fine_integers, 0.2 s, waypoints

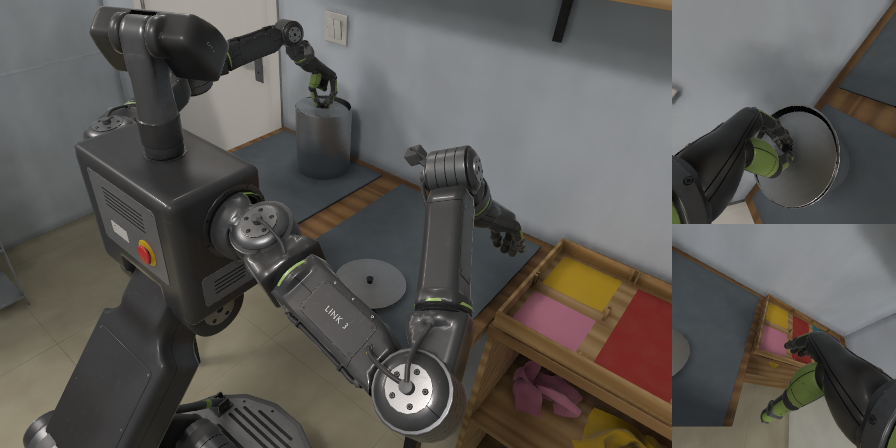R 310 -429 1070, 0 0 -100, 96 -29 0, 96, tips 15 -12 123, 21 106 124, 4 106 125, -13 107 122, -28 104 102. L 682 270 1019, -8 0 -100, -92 38 8, 8, tips 15 -37 123, 23 -59 125, 6 -60 124, -10 -43 56, -22 -42 51. Base. Camera -352 -688 1611, 61 53 -59, 66 -75 2
31012,-42864,106976,-25249,-18640,-34,9600,1497,-1196,12309,2111,10565,12424,396,10618,12530,-1254,10668,12163,-2814,10436,10223,68215,26961,101924,17084,-25560,-735,770,1486,-3694,12286,2320,-5948,12503,636,-5979,12442,-1022,-4252,5620,-2190,-4186,5100,0,0,0

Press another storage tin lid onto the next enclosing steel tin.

31163,-42822,106965,-25259,-18649,-34,9600,1493,-1193,12310,2112,10562,12425,393,10616,12531,-1256,10666,12164,-2816,10434,10224,68301,26853,102005,17063,-25572,-779,0,1503,-4719,11964,2207,-5356,12316,591,-5137,12058,-1035,-4281,5609,-2153,-4185,5101,-10,-17,0
